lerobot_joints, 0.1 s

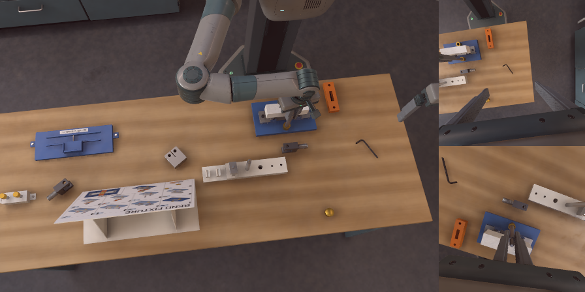R joints 92 29 -90 118 -88 90 78, 506 -80 133, 0 1 -100, 18 -98 -1, 15. L joints 117 36 -94 81 -70 105 -133, 644 249 376, 0 0 -100, 0 100 0, 128. Torso joints 679. Base. Camera 1017 -410 1413, -32 4 -95, 12 99 0
{"right_j1.pos": 92.3, "right_j2.pos": 28.9, "right_j3.pos": -89.6, "right_j4.pos": 117.6, "right_j5.pos": -87.6, "right_j6.pos": 90.1, "right_j7.pos": 78.3, "right_grip.pos": 12, "left_j1.pos": 117.2, "left_j2.pos": 35.9, "left_j3.pos": -94.0, "left_j4.pos": 81.1, "left_j5.pos": -69.9, "left_j6.pos": 105.0, "left_j7.pos": -132.9, "left_grip.pos": 100, "t1.pos": 679.0, "forward.pos": 0.0, "left.pos": 0.0, "turn_left.pos": 0.0}

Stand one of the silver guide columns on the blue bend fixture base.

{"right_j1.pos": 92.2, "right_j2.pos": 28.9, "right_j3.pos": -89.7, "right_j4.pos": 117.7, "right_j5.pos": -87.8, "right_j6.pos": 90.0, "right_j7.pos": 78.4, "right_grip.pos": 0, "left_j1.pos": 117.2, "left_j2.pos": 35.9, "left_j3.pos": -94.0, "left_j4.pos": 81.1, "left_j5.pos": -69.9, "left_j6.pos": 105.0, "left_j7.pos": -132.9, "left_grip.pos": 100, "t1.pos": 679.0, "forward.pos": 0.2, "left.pos": -0.2, "turn_left.pos": 0.0}
